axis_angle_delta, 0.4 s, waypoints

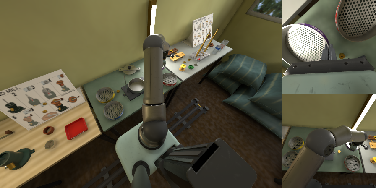R 477 -455 78, 0 0 -100, -88 47 0, 2. Camera -9 110 731, 45 -31 -84, -57 -82 0

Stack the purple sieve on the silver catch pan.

position: -0.2 4.8 8.6; rotation: -0.06 -0.07 1.00 5.4; gripper: 0.0
